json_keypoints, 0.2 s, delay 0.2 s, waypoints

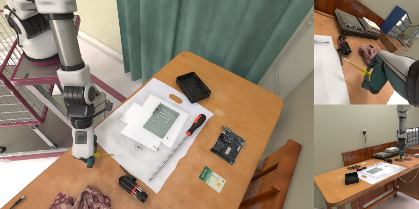R 505 -599 58, 0 0 -100, -10 -99 0, 3, tips 18 33 106, 19 58 108, 6 45 62, -10 42 56. Camera 665 -854 692, 11 58 -81, 99 -12 5
{"arm": {"points": [505.3, -598.6, 177.8, 506.4, -587.6, 57.7, 504.0, -610.3, 57.8], "thumb": [17.9, 33.4, 106.3], "index": [18.8, 57.7, 108.2], "middle": [6.3, 44.9, 62.3], "ring": [-9.9, 42.4, 56.0]}}

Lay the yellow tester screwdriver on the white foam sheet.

{"arm": {"points": [553.3, -548.5, 183.2, 550.4, -539.4, 63.1, 555.6, -558.7, 63.2], "thumb": [18.0, 37.8, 104.6], "index": [19.7, 51.9, 105.4], "middle": [6.3, 44.9, 62.2], "ring": [-9.8, 42.4, 55.9]}}
